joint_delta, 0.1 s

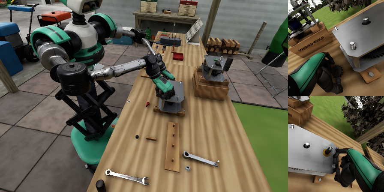R joints 95 35 -92 99 -127 77 -104, 576 -81 962, 0 0 -100, 99 -13 0, 0, tips 8 36 106, 29 59 109, 6 44 70, -10 42 63, -22 40 57. L joints 72 54 -82 107 40 -59 77, 552 167 859, 3 -20 -98, -99 -17 0, 30, tips 16 -15 108, 16 -79 108, 6 -43 75, -10 -40 66, -21 -39 60. Torso joints 256. Base. Camera 662 -687 1447, -24 74 -62, 94 35 5

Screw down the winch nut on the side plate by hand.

R500501500502500501501499t504504499i496495497m500500500r500500500l500500500 L500500500501499499501501t500500500i500500500m500500500r500500500l501500500 B500500500
